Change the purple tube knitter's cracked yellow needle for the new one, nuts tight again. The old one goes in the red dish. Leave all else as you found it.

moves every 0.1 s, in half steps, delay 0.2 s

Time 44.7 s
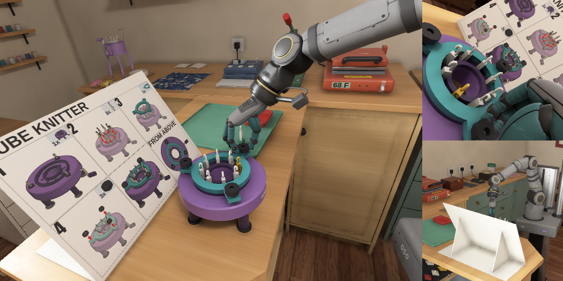C531 R510574365501600501400501491019t513522604i518554606m503553605e593503321

hold
Rt501507498i499493498m500498499
Rt500501500i499500500m501500500
Rt500500499i500501500m500501500
Rt500499500i500502500m500502500
Rt500499500i500502500m500502500
Rt500498500i500502500m500503500
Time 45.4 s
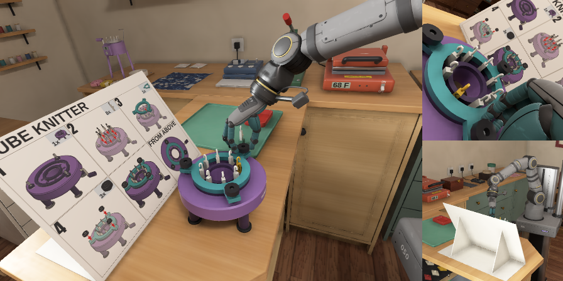C531 R510574365500600500401500490023t513520604i518556606m503554605e592504322

Rt500493500i500508499m500508500
Rt500495500i500507499
Rt500497500
Ri500501500
R500500500499522498500
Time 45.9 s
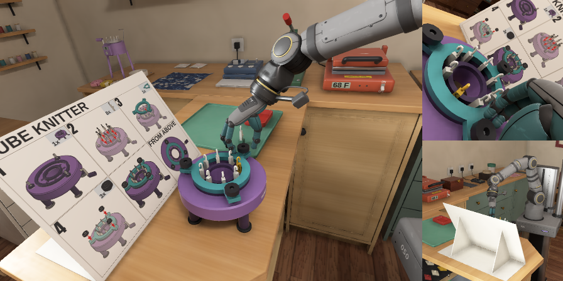C531 R510574365500600500401500490036t513514605i518563605m503562605e592504322

R500502500499562498500
R500502500499592498500
R499498498500604500500
R499496498501602502500
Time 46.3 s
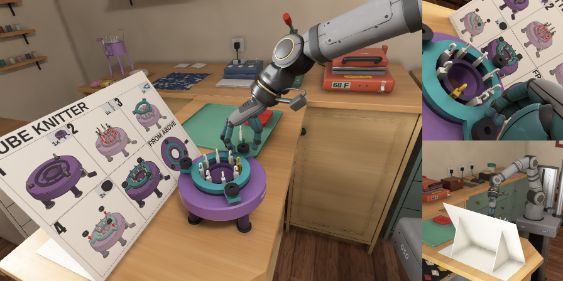C531 R510574365502600499400502508036t513514604i518564605m503563605e593503320

R497496500503598503500
R497496500503596503500
R496498501503598500500
R497498503503608500500
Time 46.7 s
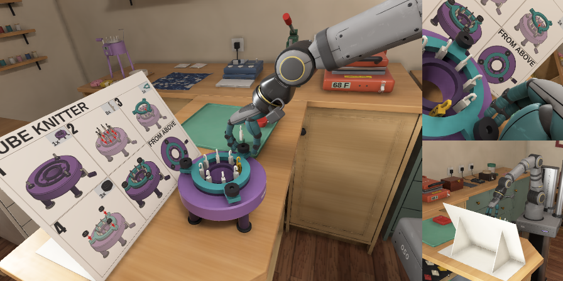C531 R510574365501600498420502560036t513514604i518563605m503563605e595501313

R498498504504620499500
R499496506504628499500
R498498504504632499500
R500498503504632499500
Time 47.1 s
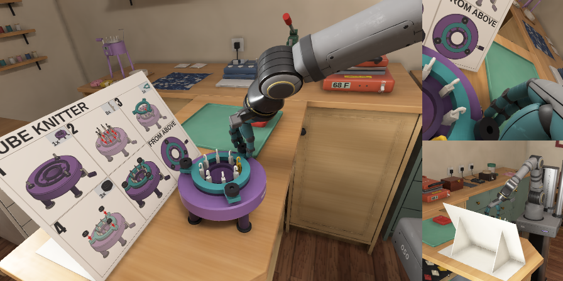C531 R510574365500600497469503595036t513514604i518563605m503563605e590502311

R500500500503622497500
R500500497503586497500
hold
hold
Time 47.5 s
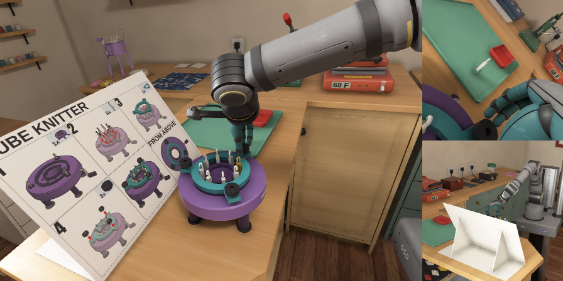C531 R510574366499600499539502592036t513514604i518563605m503563605e576508313

R501498502500506500500
hold
R500500503
Rt500501500i500499500
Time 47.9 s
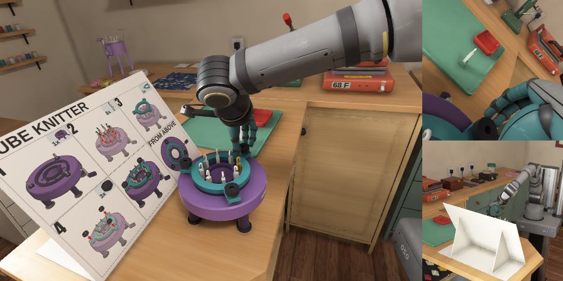C531 R510574365499600500550501586036t513514604i518563605m503563605e571511313

Rt500506500i500495500m500495500
hold
Ri500495500m500495500
Rt500504500i500495500m500495500
Rt500504500i500495500m500495500
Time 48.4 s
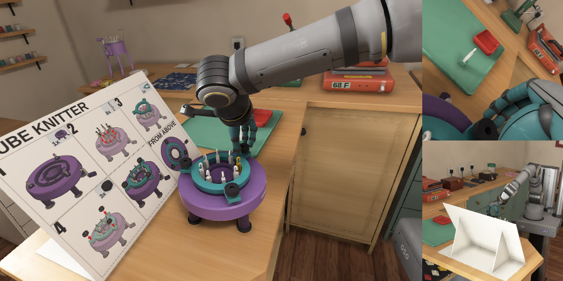C531 R510574366499600500551501586029t513518604i518560605m503560605e571512314

Rt500504500i500499500m500495500
Rt499500500i499498500m500499500
Rt500508498i499493498m500498499
Rt501515496i499488497m501496498
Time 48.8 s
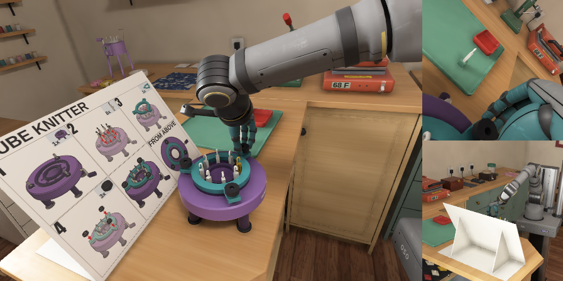C531 R510574366499600500551501586021t513522605i518556606m503555605e571512314

Rt502518495i499487496m501494498
R500500500500474500500t502518495i499486496m500493498
R498500501500434500500
R500500500500398500500t502518494
R500498500500380500500t502519494
R500500500500372500500
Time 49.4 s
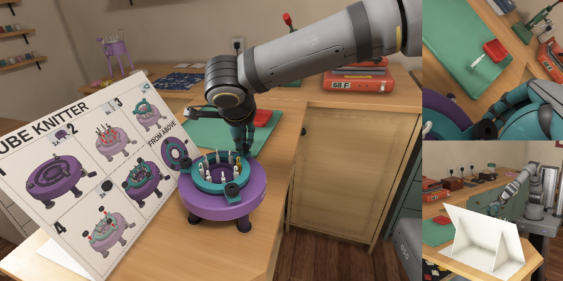C531 R510574366499600499533501595019t513523605i517555606m503554605e573510313

R500500500500370500500t502520493i500485495
R499500498500376500500
R499500498500388500500t501520493
R499500498501396502500
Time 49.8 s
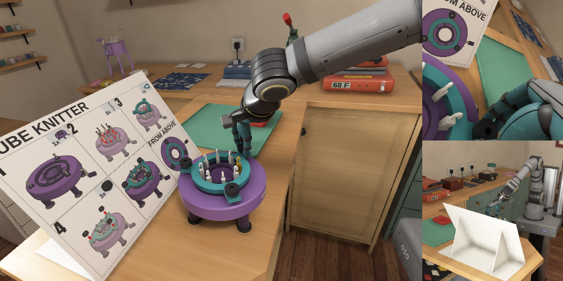C531 R510574365501600498463502593019t513523604i517556606m503554605e588503311

R500500500501402502500
R498500501501404502500
R498500501500402500500
R498500501498390501500e489512556
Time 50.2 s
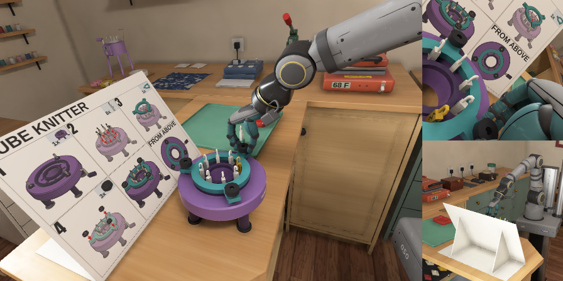C531 R510574365501600499417502556019t512524604i517556606m503554605e595501312

R498498501497392503500
R498496501497420503500
R497494500
hold
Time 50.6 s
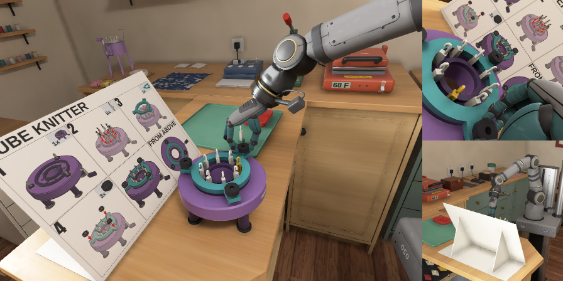C531 R510574365502600501400502503019t513524604i518556606m503554605e594502318

R497496500498494501500
hold
hold
hold
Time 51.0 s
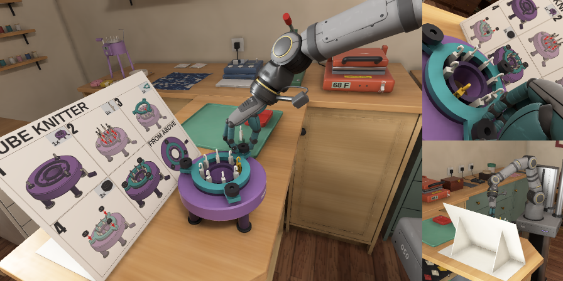C531 R510574365501600500401501490019t513523604i518556606m503554605e593504322

Rt501518495i500487496
Rt500508498i500494498m500498499
Rt500499500i500501500m500501500
hold
Rt500499500i500502500m500502500
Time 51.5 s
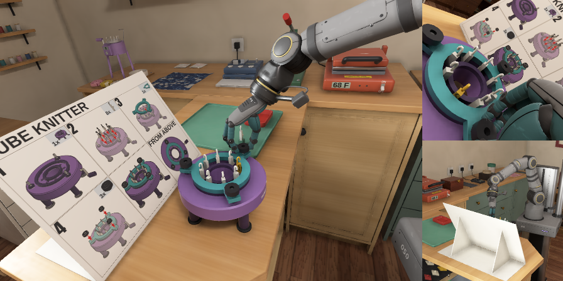C531 R510574365501600500401501490019t513522605i518555606m503553605e593504322

Rt500499500i500502500m500503500
Rt500497500i500504500m500504500
R500500500t500493500i500507500m500508500
Rt500494500i500505500m501507500
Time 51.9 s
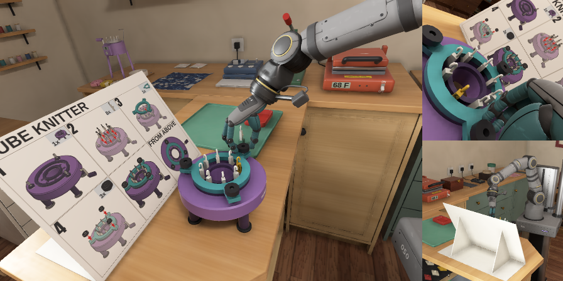C531 R510573365501600500401501490024t513520605i518557606m503556605e593504322

Rt500497500
hold
hold
hold
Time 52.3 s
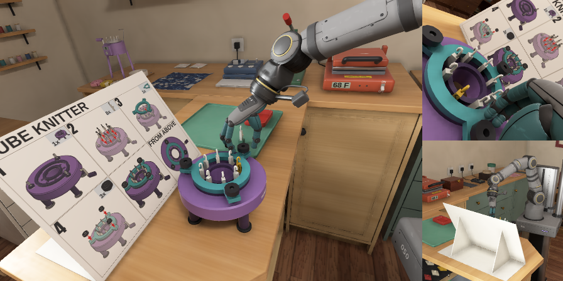C531 R510573365501600500401501490037t512514605i518563606m503564605e593504322

hold
R500502500500502500500
R500502500500530500500
R500502500500568500500
R500502500500596500500
R500500500500604500500
R498498501501600502500
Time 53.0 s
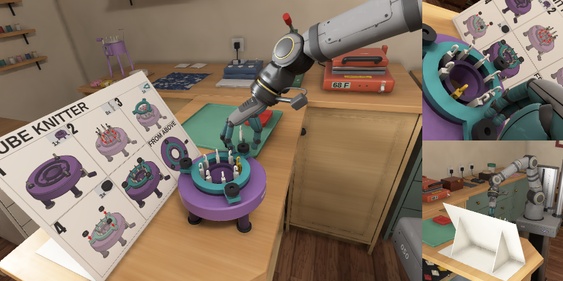C531 R510574365501600500400501504037t512514605i518563606m503564606e594503320

R497496500501598502500
R496496501501596502500
R496496501501602502500
R495496504504612502500
